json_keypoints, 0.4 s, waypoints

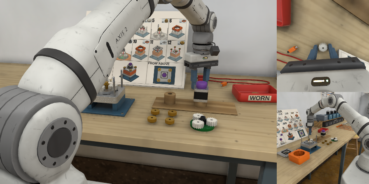R 717 -231 15, -1 0 -100, -52 85 0, 36. Base. Camera -222 -220 334, 91 21 -35, 22 -97 -1
{"arm": {"points": [717.4, -231.0, 134.9, 731.2, -255.1, 14.9, 702.3, -207.7, 14.9]}, "base": [0.0, 0.0, 0.000]}

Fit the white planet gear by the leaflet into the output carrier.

{"arm": {"points": [717.4, -230.9, 135.6, 729.4, -252.0, 15.6, 704.3, -210.8, 15.6]}}
